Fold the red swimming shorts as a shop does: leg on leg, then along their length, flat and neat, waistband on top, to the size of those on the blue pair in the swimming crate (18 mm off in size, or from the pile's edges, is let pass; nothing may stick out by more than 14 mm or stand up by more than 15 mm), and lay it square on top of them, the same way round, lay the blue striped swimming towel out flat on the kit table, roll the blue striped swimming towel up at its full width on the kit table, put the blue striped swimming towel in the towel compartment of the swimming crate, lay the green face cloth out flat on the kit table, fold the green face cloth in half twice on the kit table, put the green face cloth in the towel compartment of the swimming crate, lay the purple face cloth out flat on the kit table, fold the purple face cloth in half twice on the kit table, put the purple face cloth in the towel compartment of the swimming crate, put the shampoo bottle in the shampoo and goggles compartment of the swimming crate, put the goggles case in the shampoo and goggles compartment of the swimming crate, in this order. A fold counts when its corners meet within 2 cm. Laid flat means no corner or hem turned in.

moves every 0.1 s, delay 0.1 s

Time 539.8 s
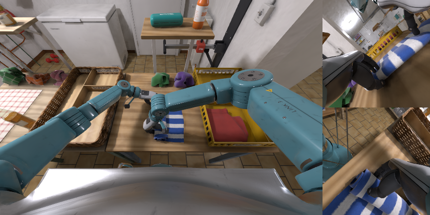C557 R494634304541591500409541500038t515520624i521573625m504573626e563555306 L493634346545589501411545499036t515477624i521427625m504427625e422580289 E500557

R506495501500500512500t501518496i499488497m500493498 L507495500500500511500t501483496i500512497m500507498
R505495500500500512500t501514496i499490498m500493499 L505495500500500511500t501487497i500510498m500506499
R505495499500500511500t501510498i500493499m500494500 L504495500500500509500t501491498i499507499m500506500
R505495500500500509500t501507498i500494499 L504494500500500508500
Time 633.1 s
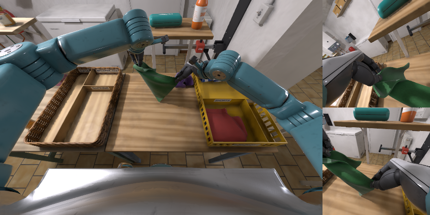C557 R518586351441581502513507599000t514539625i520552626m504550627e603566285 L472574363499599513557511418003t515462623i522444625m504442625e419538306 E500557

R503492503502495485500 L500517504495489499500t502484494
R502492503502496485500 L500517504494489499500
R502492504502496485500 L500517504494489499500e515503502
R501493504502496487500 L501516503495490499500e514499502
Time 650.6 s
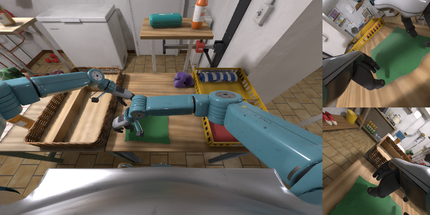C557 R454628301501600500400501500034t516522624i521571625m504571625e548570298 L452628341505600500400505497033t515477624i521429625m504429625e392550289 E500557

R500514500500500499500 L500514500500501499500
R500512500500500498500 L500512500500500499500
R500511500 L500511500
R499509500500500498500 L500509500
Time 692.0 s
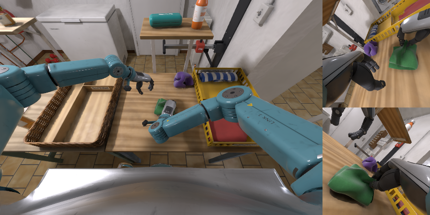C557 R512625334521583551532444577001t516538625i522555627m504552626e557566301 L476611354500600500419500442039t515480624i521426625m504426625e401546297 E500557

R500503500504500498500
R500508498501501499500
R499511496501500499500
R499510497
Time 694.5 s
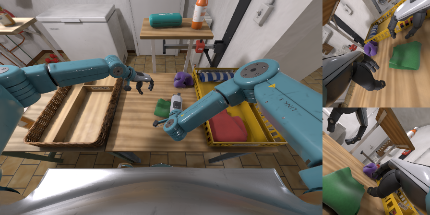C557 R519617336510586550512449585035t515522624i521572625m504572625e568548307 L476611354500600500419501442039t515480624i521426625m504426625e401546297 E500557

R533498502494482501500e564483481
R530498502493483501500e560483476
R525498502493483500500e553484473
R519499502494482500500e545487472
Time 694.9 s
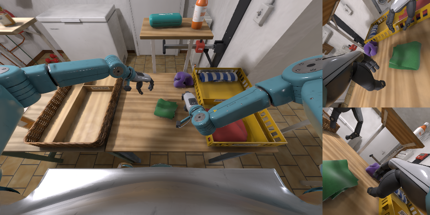C557 R532616337497590543490457590035t515522624i521572625m504572625e595541300 L476611354500600500419500442039t515480624i521426625m504426625e401546297 E500557

R513500501495482500500e534491475
R508501500497483500500e526497478
R506502500498484500500e521500480
R506503501498484499500e518501482
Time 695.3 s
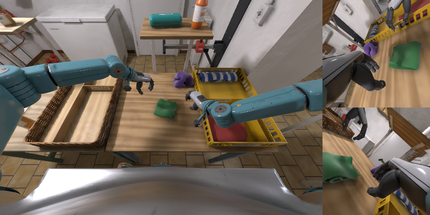C557 R538616337488593534466463587035t515522624i521572625m504572625e610537290 L476611354500600500419500442039t515480624i521426625m504426625e401546297 E500557

R505503501498483499500e515502484
R504503501498483500500e512502486
R504503500498484500500e509501489
R503503500498484499500e505502493
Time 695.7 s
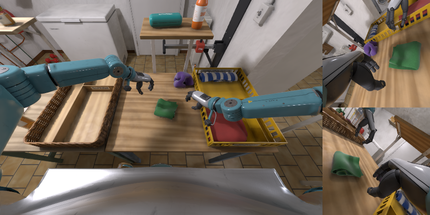C557 R540618337481594528446466577035t515522624i521572625m504572625e617538283 L476611354500600500419500442039t515480624i521426625m504426625e401546297 E500557

R502502501498483499500
R502501501499484499500
R501500501499490500500
R500500500
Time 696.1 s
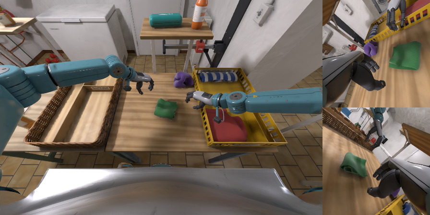C557 R541619337477595521429469563035t515522624i521572625m504572625e618538281 L476611354500600500419500442039t515480624i521426625m504426625e402546297 E500557

hold
hold
hold
R493506497504505503500t500502500i500499500
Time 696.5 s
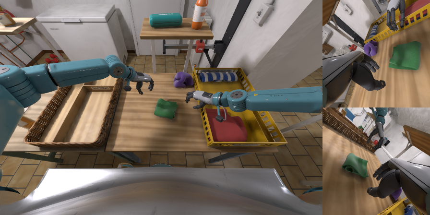C557 R541619337476595520427469561035t515522624i521572625m504572625e618538281 L476611354500600500419500442039t515480624i521426625m504426625e402546297 E500557

R487511494508510506500t500507499i500496499m500498499
R486513494510513508500t500501500i500500501m501500500e501539486
R486512495510513508500t500505499i500497500m500498500e496537489
R484511496510512508500t500500501i500500501m500499501e493537490
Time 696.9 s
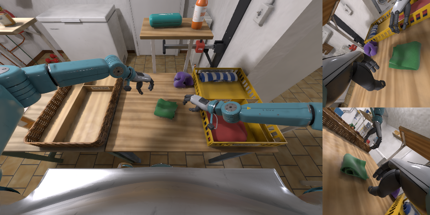C557 R535623335471589535441455567030t515525624i521570626m504571625e618553276 L476611354500600500419500442039t515480624i521426625m504426625e401546298 E500557

R486511497510512508500t500501500i500498499m499500500
R487510498510512508500t501506499i500495499m500498500
R487510498509512507500t501500500i500499500m500499500
R485509500506508505500t500505499i500496499m500497499
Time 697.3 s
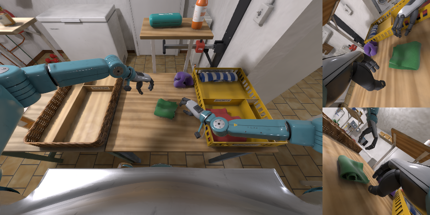C557 R530627335470581550457441568024t516529623i521566625m504570625e615564274 L476611354500600500419500442039t515480624i521426625m504426625e401546297 E500557

R485509502t499497501i500501501m500498500
R488507503500502500500t500502500i500498500m500499500
R491506503t501508498i500495499m500497499
R495503502t500498500i500501500m500499500
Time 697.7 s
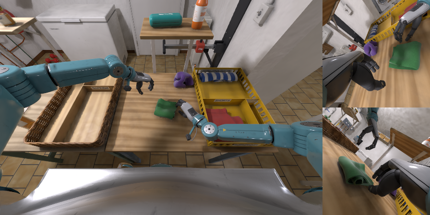C557 R524630336470578555463438569022t515529624i521565625m504568625e609572274 L476611354500600500419500442039t515480624i521426625m504426625e401546297 E500557

R498501501
Rm500501501
hold
hold
R497500500499499500500i500501500
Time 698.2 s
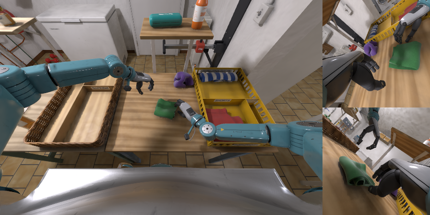C557 R523631336471578555463438569025t515527624i521567625m504567625e608573275 L476611354500600500419500442039t515480624i521426625m504426625e402546297 E500557

R494500499498498499500t500499500m500501500
R492500500497498498500i500501500
R492500500497498498500t500498500i500501500
R490500502497498499500
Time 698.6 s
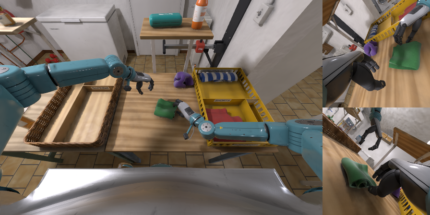C557 R520631336471581551460441570027t515526624i521568625m504568625e606572277 L476611354500600500419500442039t515480624i521426625m504426625e402546297 E500557

R489500503498498499500e493497510
R490500504
R492500503499499499500t500502500i500498500m500497500
R496500501500499500500t500501500i500499500m500499500
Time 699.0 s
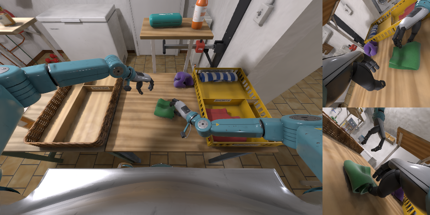C557 R516631337471582549458443570028t515525624i521568625m504568625e604572280 L476611354500600500419500442039t515480624i521426625m504426625e402546297 E500557

R500501499t501505499i500497499m500498499
R502503497t500503500i500496500m500496500
R502503496501500501500t500505500i500493500
R502502496t500508501m500496501
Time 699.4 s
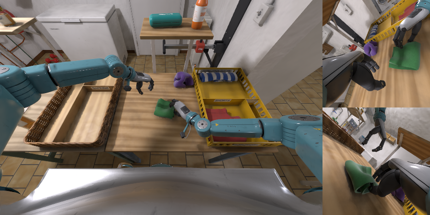C557 R516631336470582549457443570021t515529624i521564625m504564625e604572280 L476611354500600500419500442039t515480624i521426625m504426625e402546297 E500557

R502502497t500502501i500496500m500495500
R501501499501500500500t500503500i500496500m500495500
Ri500498499m500499499
Rt501508498i500495499m500498499
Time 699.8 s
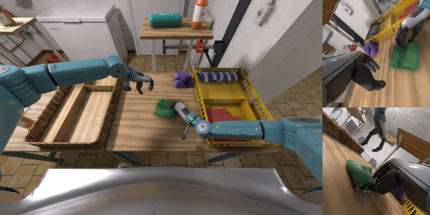C557 R517632335470581550458441569011t515533624i521559625m504559625e604573279 L476611354500600500419500442039t515480624i521426625m504426625e402546297 E500557

Rt501513496i499493497m500497498
Rt501513496i499492498m500496499
hold
Ri500494498
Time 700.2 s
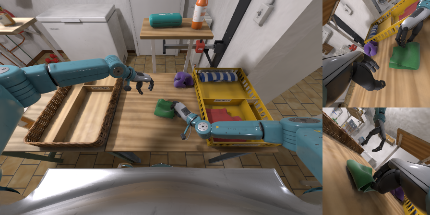C557 R517632336470581550458441569003t515538623i521556625m504556624e604573278 L476611354500600500419500442039t515480624i521426625m504426625e402546297 E500557

Rm500498499
Rt502509497i500493498
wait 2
Rt501510497m501498499
hold
Rm500497499
R501500504
R501500507
R501500508i499492497
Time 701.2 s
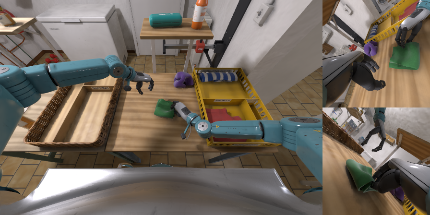C557 R517632337470581550458441569002t515539623i521556625m504556624e604573279 L476611354500600500419500442039t515480624i521426625m504426625e402546298 E500557

R501500507
R501500505
R501500504
R501500503
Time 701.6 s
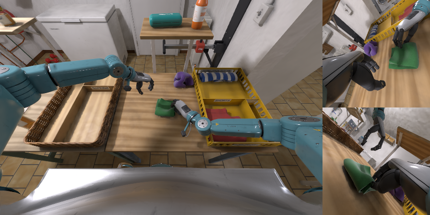C557 R517632339470581550458441569002t515539623i521556625m504556624e604573279 L476611354500600500419500442039t515480624i521426625m504426625e402546297 E500557

R500500502
hold
hold
hold
R499499502499500500500i500493497
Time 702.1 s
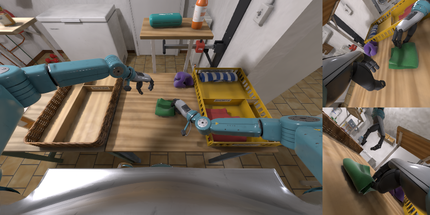C557 R517632340470581550458441569002t515539623i521556625m504556624e604573280 L476611354500600500419500442039t515480624i521426625m504426625e402546297 E500557

R498497504498500499500t501506498i500496498m500499500
R498496506t501495500i500505500m500507501
R498496505499500499500t500486501i500513501m500513501
R503498501499501500500t500485501i500513501m500513501
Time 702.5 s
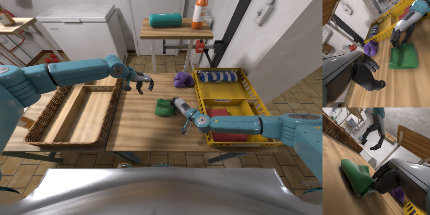C557 R517631342470582549457443570008t515536623i521559625m504559625e603571281 L476611354500600500419500442039t515480624i521426625m504426625e402546297 E500557

R508499497
R512500496500502500500t500496500i500503500m500503500e507495497
R512500496e507495497
R511499496500502500500
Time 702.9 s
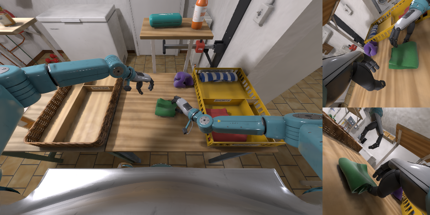C557 R520630341471583549458444571031t515524624i521570626m504570626e605570280 L476611354500600500419500442039t515480624i521426625m504426625e401546298 E500557

R511499496
R514496499497497498500
R517492501495493495500t500499500i500501500m500501500
R520486503493491494500
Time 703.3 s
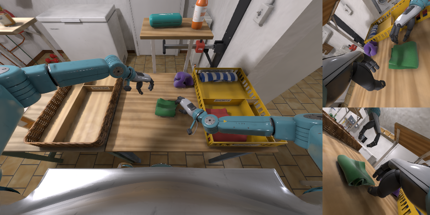C557 R526629340472584546456446572031t515524624i521570626m504570625e609568278 L476611354500600500419500442039t515480624i521426625m504426625e402546298 E500557

R521483502493490495500i500501500
R521481503493490495500t500499500
R519482502493491495500t500498500i500501500m500501500
R514485502493491495500
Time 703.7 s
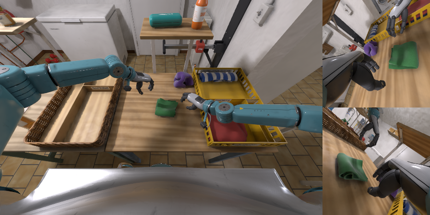C557 R534622340474590534442457569033t515523624i521571626m504571625e616555278 L476611354500600500419500442039t515480624i521426625m504426625e401546298 E500557

R510490502493491495500t500499500
R505495502495494497500
R501498501
R500500500
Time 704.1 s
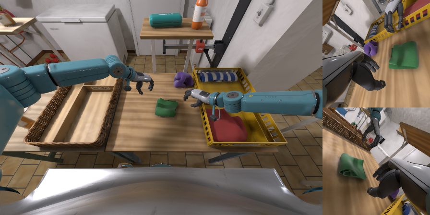C557 R538619340476594524433466566035t515522624i521572626m504572625e618543281 L476611354500600500419500442039t515480624i521426625m504426625e402546297 E500557

hold
hold
R486501511501494501500t500497501i500503500m500503500 L516505492502496498500t500499500
R472501521501488502500 L532511485504492496500t501493499i500504500m500502500
R467502524501485502500t500495500i500506500m500506500 L539514482505491495500t500498500i500502500
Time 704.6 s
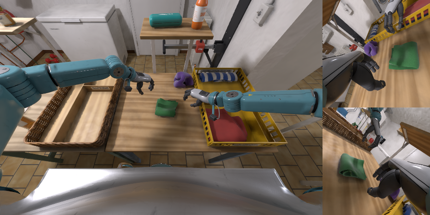C557 R536619342474594524431465564037t515521624i521572626m504572625e616543283 L479612353501600502420502440039t515480624i521426625m504426625e402546298 E500557

R470503522501484502500t500499500i500501500m500501500 L536512483506490495500t500496500i500505500m500505500
R473504520501484502500t501494500i500505500m500506500 L533510484506490495500t500497500i500505500m500505500
R475505518501485502500t501498500i500501500m501501500 L530509486506490495500t500494500i500507500m500507500
R479506516502485502500t500494500i500506500m501506500 L526509488505490495500t500497500
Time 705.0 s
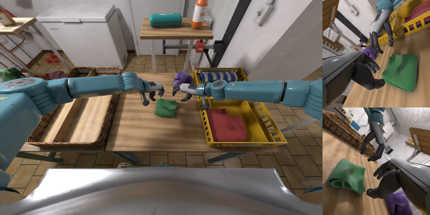C557 R523620351467593518419462546045t515517625i521577626m504577626e604548293 L494617346507599510430512430029t515475624i521431625m504430625e408557297 E500557

R483507513502485502500t500499500i500502500m500501500e474520510 L523508489505490495500t500495500i500505500m500507500
R488507509501485502500t500494500i500506500m500506500e474519508 L519506491506491495500i500505500
R492508505501486502500t500494500i500506500m500506500 L515505492506491495500t500496500i500505500m500505500
R495508503501491501500 L510504494506490495500t500497500i500505500m500505500
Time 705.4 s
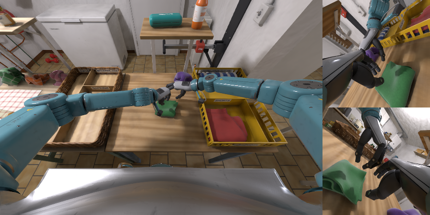C557 R515623357461591511412459526054t515512625i521582626m504582626e593556297 L505620342512597519442522422017t515470624i521438625m504438625e414569294 E500557

R497510501500496501500 L506502496505491495500t500496500i500505500m500505500
R499511499 L502501498503494497500t500496500i500505500m500505500
R500513499 Lt500496500i500506500m500505500
R499514500501501501500 Lt500496500i500506500m500505500
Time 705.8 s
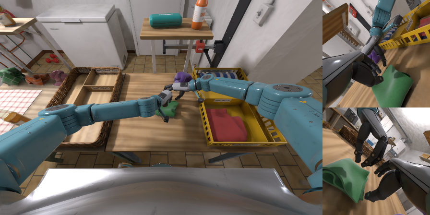C557 R513628357458591508411458518065t515507625i521587626m504587626e586561298 L508621341516595527454531417005t516465624i521444626m504445625e417576290 E500557

R499514500 L501501500t500496500m500504500
R500509499 L502507499t499496500
L504513498t499496500
Rt500499500 L506520497t500496500e508508497
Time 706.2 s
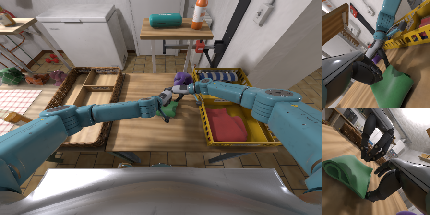C557 R513632357457590509412457518064t515508625i521587626m504587626e585564297 L508622341516595527453531417000t515461624i521449626m504449626e418577290 E500557

R500502500 L508524496t501492498i500506498m500503499e510510496
Rt500498500 L507522496t502486494i499511495m500505497e509510495
L505517497t502481492i498514494m501506497
Rt500497500 L502509499t503476489i497520491m501509496
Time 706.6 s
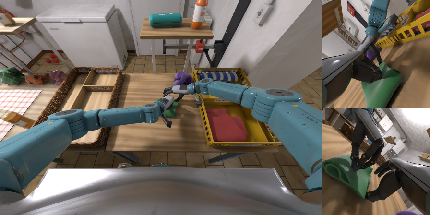C557 R513632357458590509412457519064t515508625i521587626m504587626e585564297 L511631339515595527453531417000t515458624i521450626m504451625e421581288 E500557

Rt501497499 Lt504477489
hold
Rt501497499 Lt504477489
hold
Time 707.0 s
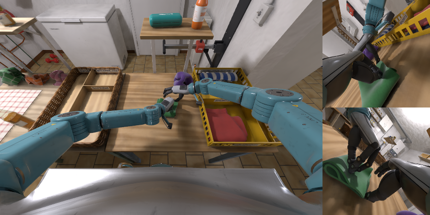C557 R513632357458590509412457518064t515507624i521587626m504587626e585564298 L511633339516595527453531417000t514456623i522452625m504453624e422582287 E500557

Rt500496500
hold
L498501502
L495501504
L494501505
L495501504
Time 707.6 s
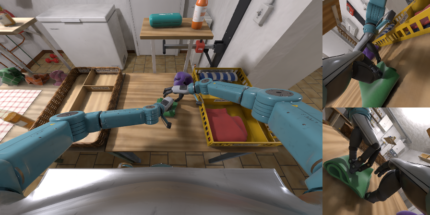C557 R513632357458590509412457518065t515506624i521587626m504587626e585564298 L510633340516595527453531417000t514456623i522452625m504453624e422581287 E500557

Rt501497501 L495501504
L496501503
L497501502
hold
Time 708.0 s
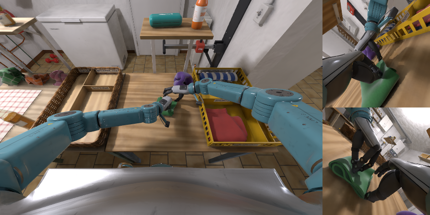C557 R513632357458590509412457518065t515507625i521587626m504587626e585564298 L509633341516595527453531417000t514456623i522452625m504453624e420581287 E500557

L499501501
hold
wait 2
L500495500
Rt501496499 L500489500
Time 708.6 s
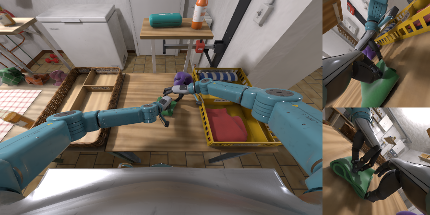C557 R513632357458590509412457518065t515507625i521587626m504587626e585564298 L508633341516595527453531417000t514456623i522452625m504453624e420581287 E500557

L500486500
L499484499
R500500500 L495483496
R501498501 L490482493e487491502
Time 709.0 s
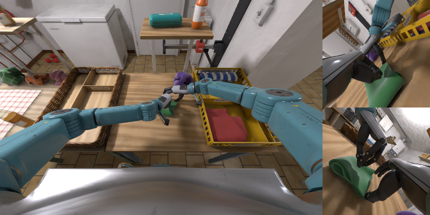C557 R513632357458590509412457518066t515506624i521587626m504587626e585564298 L508627341516595527453531417000t514456623i522452625m504453624e419579288 E500557

R501494502t500497500 L485481489t502492497i498505497m500500499e481489500
R502491504 L480480486e477490497
R505488506t499500500 L478481484t503483493i498512494m500503497e475491495
R509486507t500502501 L478483485t504477489i498517492m500506496
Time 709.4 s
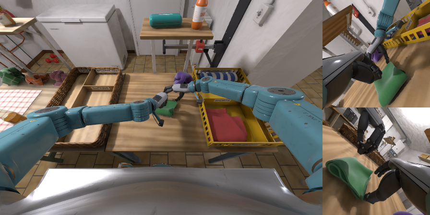C557 R514629358458590509412457518068t516503624i521587626m504587626e585563298 L501619335516595527453531417000t514457623i521449625m504452624e411575288 E500557

R511486508t500503501 L483487488
R510488507t500502500 L489491491m501506497
R506493504 L494496496
L498499499
